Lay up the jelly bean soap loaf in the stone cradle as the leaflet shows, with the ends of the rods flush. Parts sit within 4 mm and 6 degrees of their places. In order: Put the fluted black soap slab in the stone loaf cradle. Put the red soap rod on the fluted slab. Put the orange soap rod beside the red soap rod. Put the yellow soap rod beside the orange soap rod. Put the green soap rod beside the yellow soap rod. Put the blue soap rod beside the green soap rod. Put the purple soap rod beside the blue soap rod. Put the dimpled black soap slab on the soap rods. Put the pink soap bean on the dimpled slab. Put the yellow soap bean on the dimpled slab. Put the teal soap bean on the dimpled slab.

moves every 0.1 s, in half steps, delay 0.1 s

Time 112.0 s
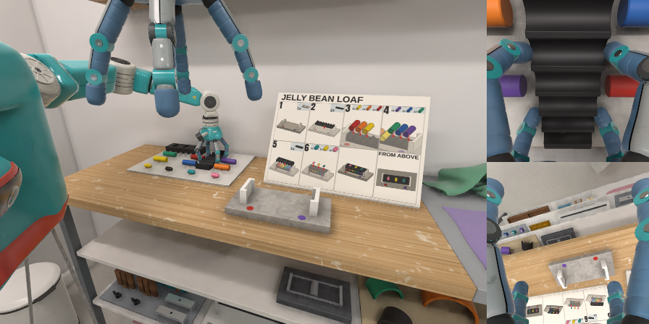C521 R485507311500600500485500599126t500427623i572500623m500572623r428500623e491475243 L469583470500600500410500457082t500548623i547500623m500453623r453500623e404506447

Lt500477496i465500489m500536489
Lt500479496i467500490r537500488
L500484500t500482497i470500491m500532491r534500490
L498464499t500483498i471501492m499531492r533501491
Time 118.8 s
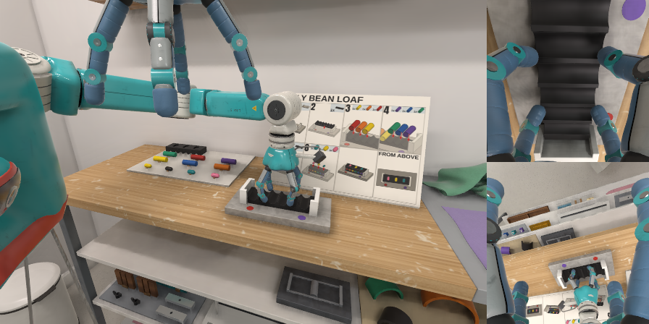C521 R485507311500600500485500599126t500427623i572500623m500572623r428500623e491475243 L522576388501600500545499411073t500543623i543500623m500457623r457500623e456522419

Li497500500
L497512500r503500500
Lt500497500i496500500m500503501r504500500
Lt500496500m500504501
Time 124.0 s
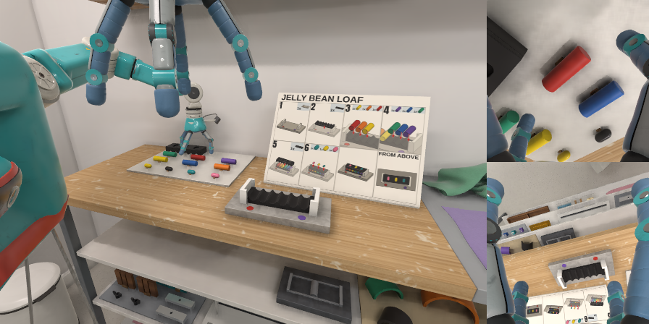C521 R485507311500600500485500599126t500427623i572500623m500572623r428500623e491475243 L453576474500600500594500466106t500560623i602500602m500440623r396500600e393494446

hold
hold
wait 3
L500494497
hold
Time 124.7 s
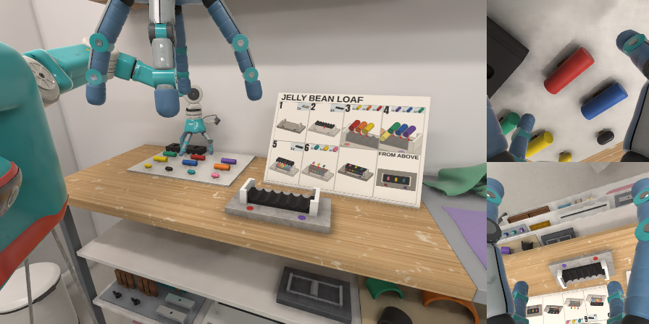C521 R485507311500600500485500599126t500427623i572500623m500572623r428500623e491475243 L453576474499600500594500466106t500560623i602500602m500440623r396500600e393495447

L500496500
hold
hold
L500502500
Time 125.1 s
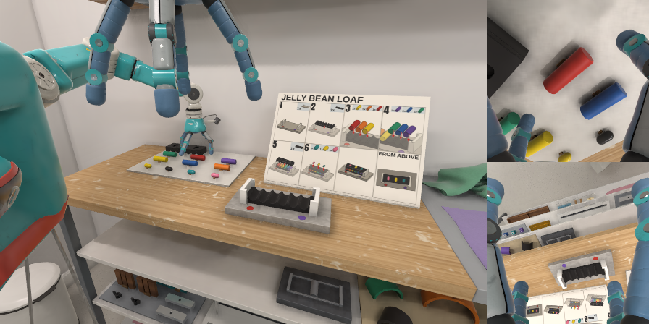C521 R485507311500600500485500599126t500427623i572500623m500572623r428500623e491475243 L454576474500600500594500466106t500560623i602500602m500440623r396500600e393494447

L500510500
L499512502
L499512502
L500512500
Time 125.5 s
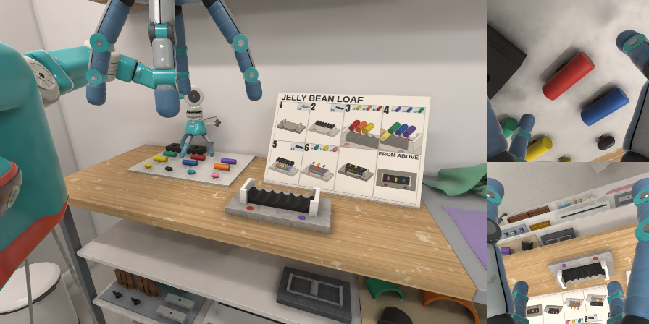C521 R485507311500600500485500599126t500427623i572500623m500572623r428500623e491475243 L454579474500600500594500466106t500560623i602500602m500440623r396500600e393496447

L500512500
hold
L497500500
hold
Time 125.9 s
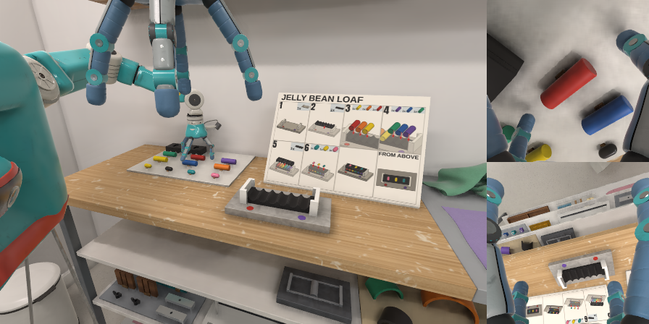C521 R485507311500600500485500599126t500427623i572500623m500572623r428500623e491475243 L454581474499600500594500466106t500560623i602500602m500440623r396500600e394498447

L498496499
Lt500491500m500509500
Lt500476501m500515501
Lt500476501m500515501
Lt500480499m500515500
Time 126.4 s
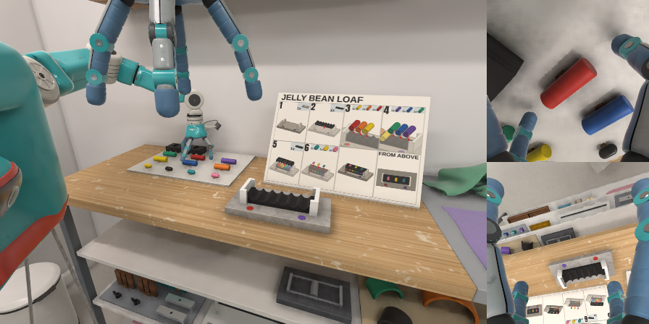C521 R485507311500600500485500599126t500427623i572500623m500572623r428500623e491475243 L454581474499600500594500466091t500551624i602500602m500447623r396500600e394498447

Lm500513499
Lt500496499m500513499
hold
Lm500506500
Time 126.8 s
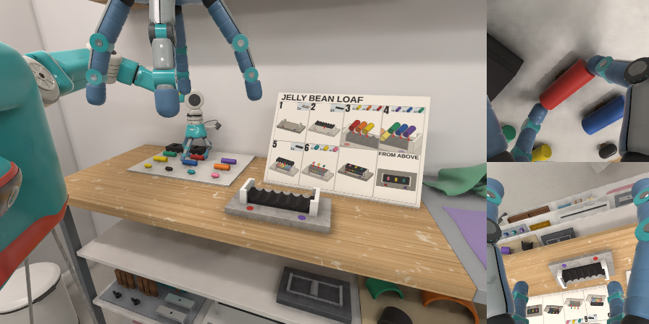C521 R485507311500600500485500599126t500427623i572500623m500572623r428500623e491475243 L454581474500600500594500466056t500532623i602500602m500463623r396500600e394498447

Lt500499500m500507500
Lt500497500m500510499
Lt500496500m500510499
Lt500494499m500511498
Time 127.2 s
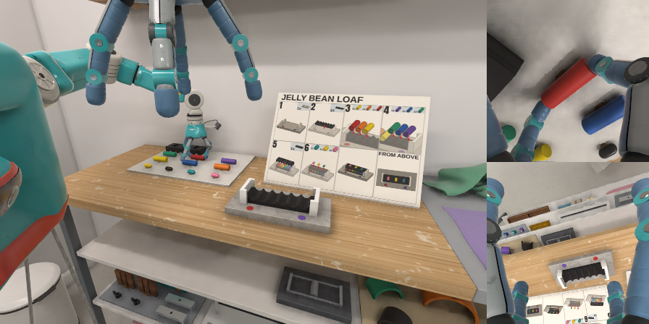C521 R485507311500600500485500599126t500427623i572500623m500572623r428500623e491475243 L454581474500600500594500466053t500533623i602500602m500467624r396500600e394498447

Lt500492499m500511498
Lt500491498m500511497
hold
hold
L497500500
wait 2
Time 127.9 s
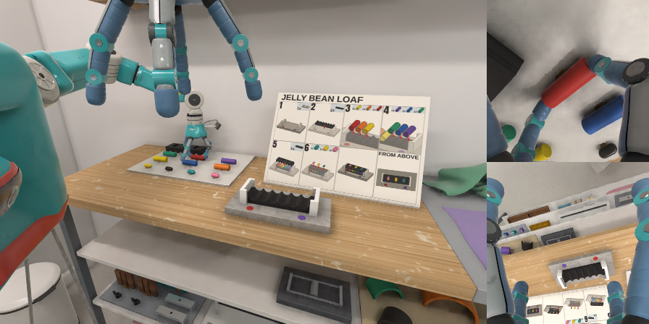C521 R485507311500600500485500599126t500427623i572500623m500572623r428500623e491475243 L454581474500600500594500466051t500533624i602500602m500468624r396500600e394498447

L498476499500502500500
L500454497500506500500
L505442489500518500500
L513442475500530500500
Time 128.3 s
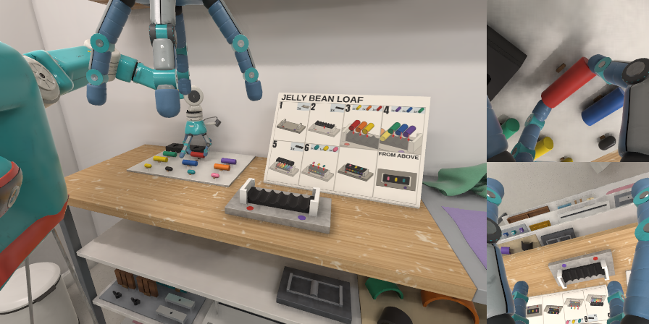C521 R485507311500600500485500599126t500427623i572500623m500572623r428500623e491475243 L454577474500600500593500464051t500533624i602500602m500468624r396500600e393495447

L526452457498534499500
L534464443500536500500
L542478431500538500500
L547488428500536500500
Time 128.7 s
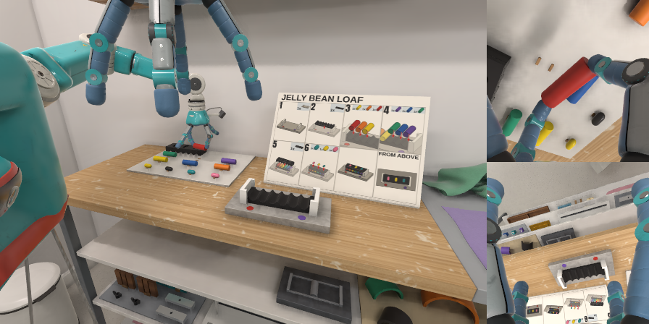C521 R485507311500600500485500599126t500427623i572500623m500572623r428500623e491475243 L458568467500600500584500446051t500533624i602500602m500468624r396500600e393492446

L547492428500536500500
L544492428498536499500
L542492431498536499500e536522501
L542492434500536500500
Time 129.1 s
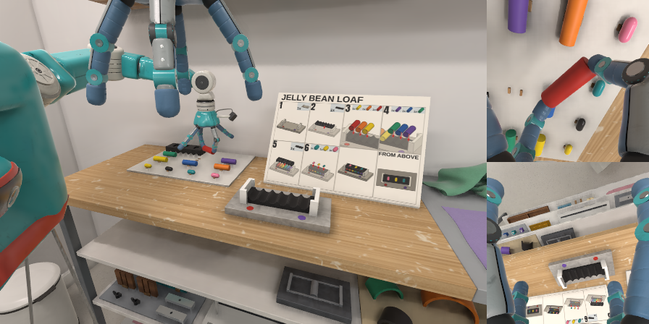C521 R485507311500600500485500599126t500427623i572500623m500572623r428500623e491475243 L470565450500600500563500422051t500533624i602500602m500468624r396500600e399497447

L541494433500536500500
L539494432500536500500
L539492432500536500500
L541492433500536500500
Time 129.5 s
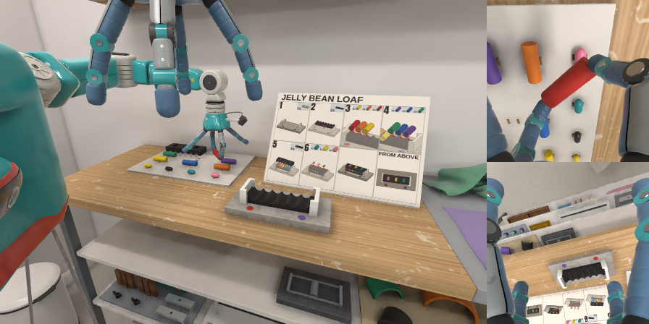C521 R485507311500600500485500599126t500427623i572500623m500572623r428500623e491475243 L479565435500600500539500408051t500533624i602500602m500468624r396500600e408503447

L543492433498536499500
L543492433498536499500
L542492431500536500500
L542492427500536500500
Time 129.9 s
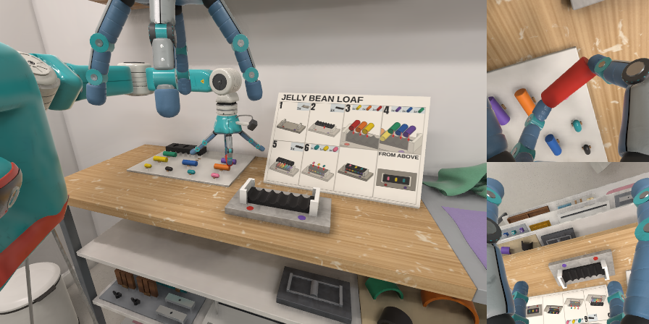C521 R485507311500600500485500599126t500427623i572500623m500572623r428500623e491475243 L489564421500600499512499401051t500533624i602500602m500468624r396500600e420509444

L547494421500532500500
L551496416501530498500
L547500418501532498500
L538506429500532500500
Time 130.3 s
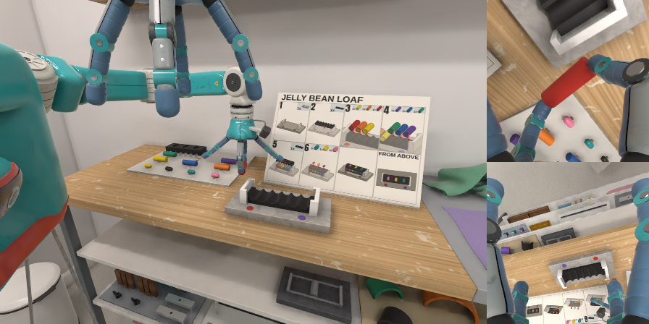C521 R485507311500600500485500599126t500427623i572500623m500572623r428500623e491475243 L500563404500600500486500401051t500533624i602500602m500468624r396500600e436514437

L527510453500524500500
L513512475498514499500
L504506491498506499500
hold
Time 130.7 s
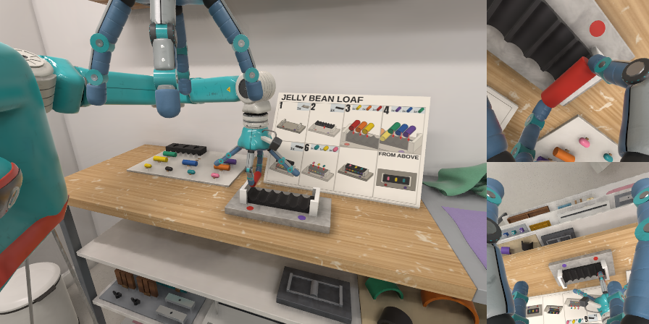C521 R485507311500600500485500599126t500427623i572500623m500572623r428500623e491475243 L507565393500600500469500405051t500533624i602500602m500468624r396500600e445517430

hold
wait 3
L497494500
hold
hold
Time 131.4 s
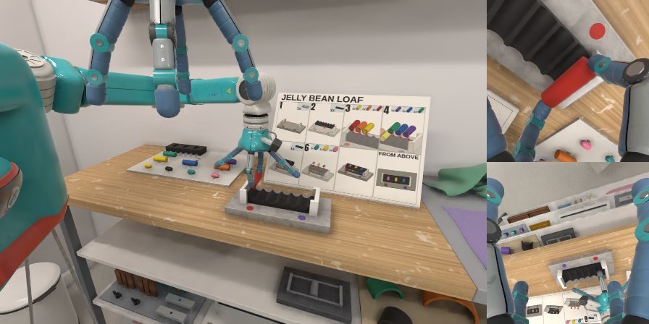C521 R485507311500600500485500599126t500427623i572500623m500572623r428500623e491475243 L507566392500600500468500405051t500533624i603500602m500468624r396500600e445518430

hold
L499502502500502500500
L500508503500504500500
L499514504
L498514503
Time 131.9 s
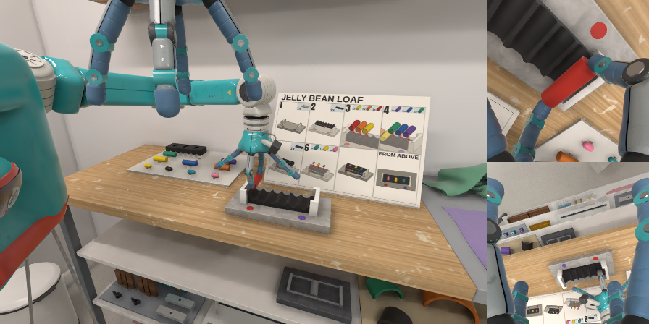C521 R485507311500600500485500599126t500427623i572500623m500572623r428500623e491475243 L507568393500600500466500406051t500533624i603500602m500468624r396500600e445518430

L499514502
L497512500
L497512500
L500512500
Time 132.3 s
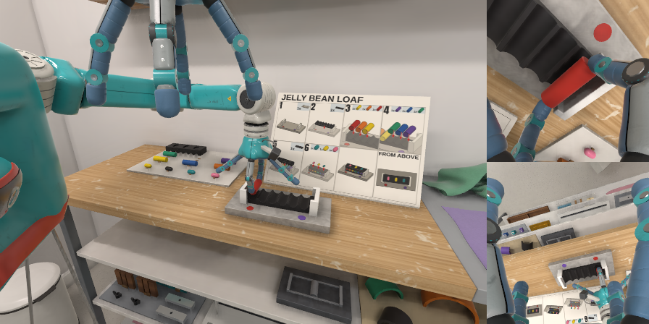C521 R485507311500600500485500599126t500427623i572500623m500572623r428500623e491475243 L507571393500600500466500406051t500533624i603500602m500468624r396500600e445520430

L500512500
L498510499
L497506500
L497500500
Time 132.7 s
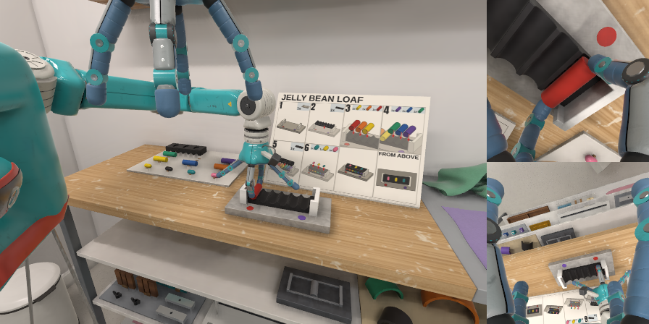C521 R485507311500600500485500599126t500427623i572500623m500572623r428500623e491475243 L507575393500600500466500406051t500533624i603500602m500468624r396500600e445521430

hold
hold
Lt500517499i501500499m500489500
Lt500519499m500488500
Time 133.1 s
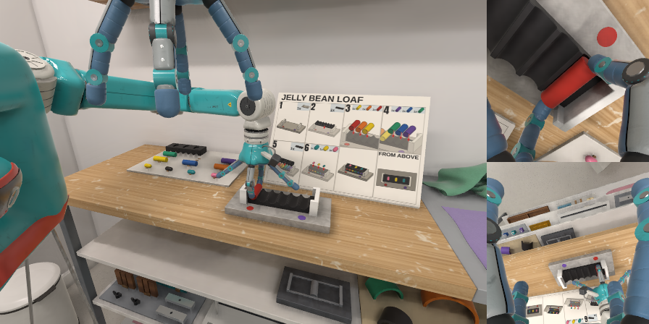C521 R485507311500600500485500599126t500427623i572500623m500572623r428500623e491475243 L507575393500600500466500406052t500533624i603500602m500468624r396500600e444521430

Lt500520499m500487501
Lt500507499m500491499
Lt500496500m500497499
Lt500492500m500501499
